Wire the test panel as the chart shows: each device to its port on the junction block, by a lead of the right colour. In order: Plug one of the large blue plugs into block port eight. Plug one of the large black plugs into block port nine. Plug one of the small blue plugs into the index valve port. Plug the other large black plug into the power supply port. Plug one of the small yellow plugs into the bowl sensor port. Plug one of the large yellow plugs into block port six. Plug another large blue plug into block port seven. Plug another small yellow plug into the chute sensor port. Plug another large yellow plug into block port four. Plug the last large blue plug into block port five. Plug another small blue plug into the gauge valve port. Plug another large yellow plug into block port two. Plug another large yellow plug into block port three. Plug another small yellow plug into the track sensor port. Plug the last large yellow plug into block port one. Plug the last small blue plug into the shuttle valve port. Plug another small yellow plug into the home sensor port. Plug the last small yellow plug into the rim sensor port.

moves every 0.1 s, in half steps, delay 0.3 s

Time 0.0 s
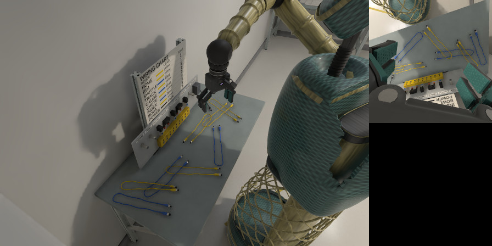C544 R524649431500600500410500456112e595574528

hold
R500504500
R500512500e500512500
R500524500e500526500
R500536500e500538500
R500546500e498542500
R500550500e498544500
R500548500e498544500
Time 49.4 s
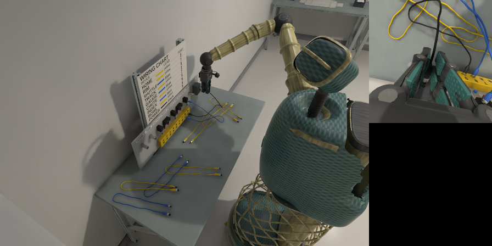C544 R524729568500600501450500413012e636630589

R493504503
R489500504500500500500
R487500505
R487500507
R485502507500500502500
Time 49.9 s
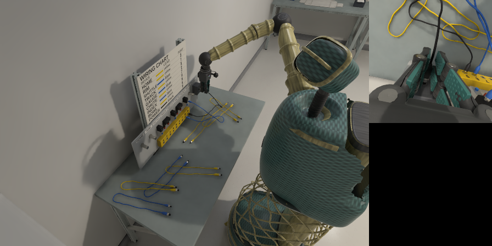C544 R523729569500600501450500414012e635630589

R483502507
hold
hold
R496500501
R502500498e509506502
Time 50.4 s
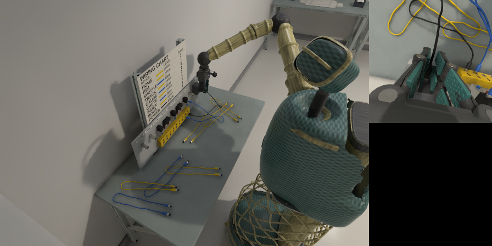C544 R521729570500600500449500414012e633630589

hold
hold
hold
R501498496
hold
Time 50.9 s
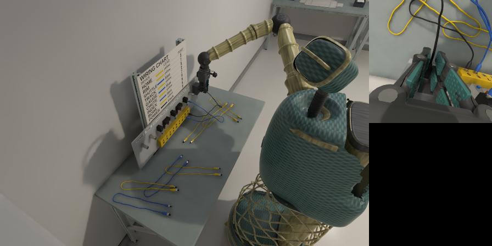C544 R521729570499600501449500414012e634630589

hold
R500498498
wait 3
R502498498500500500515
hold
R503498495
hold
hold
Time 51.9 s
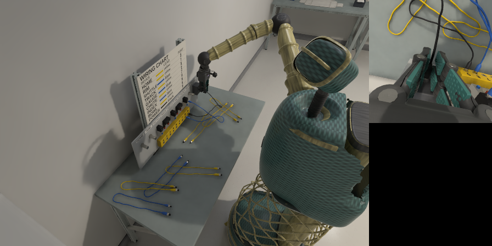C544 R521729570499600500449500414013e634630589

hold
R504488497
R516464489
R537452483500508500500
R562464482500528498500e565498500
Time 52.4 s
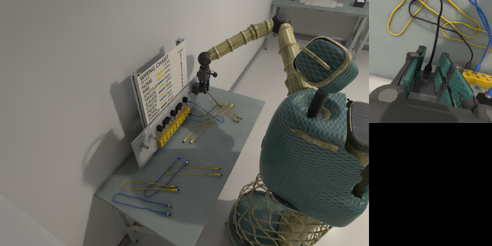C544 R522729570500600500449500414028e634630589

R575488487497548496504e570508503
R568508503495564495500e562510502
R556520516495570495505e549512503
R550530519495574495500e544518504
R550540519495574495500e546524507
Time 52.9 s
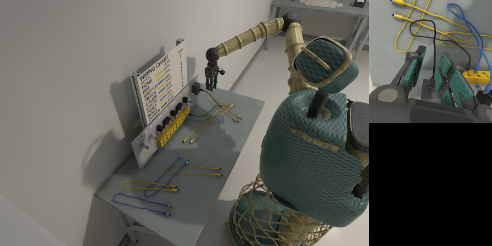C544 R536722567500600499430500429032e647629588

R550552519493574497500e546532507
R549560519493572497505e549536509
R549566519493572497500e551542509
R547568519496572499500e554546508
R549570519496572501500e560552507
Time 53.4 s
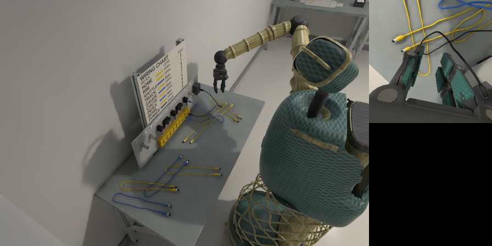C544 R549732572500600493401499490037e661635590

R546564518496568501503e556548503
R540556515496558501500e549540501
R527540511498542500500e535528499
R513518504500522500500
hold
